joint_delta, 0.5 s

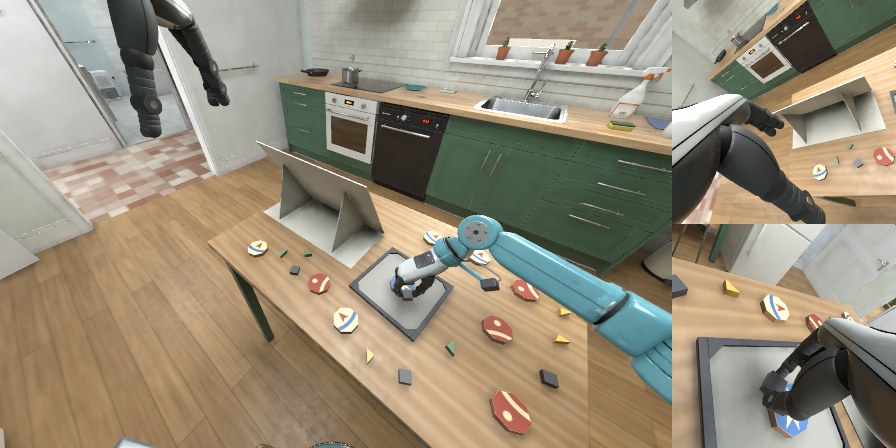R joints 67 33 -69 84 96 -69 -59, 482 -101 43, 0 0 -100, -17 99 0, 10, tips 15 28 124, 15 62 125, 7 45 62. L joints 122 50 -56 114 92 -115 61, 401 236 468, 0 0 -100, -100 0 0, 96, tips 15 12 123, 21 -106 124, 4 -106 125. Torso joints 299. Base. Camera 154 16 541, 73 14 -67, 19 -98 0

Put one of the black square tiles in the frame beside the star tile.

R491497498493497504487490t501510497i501490497m500500500 B500500500
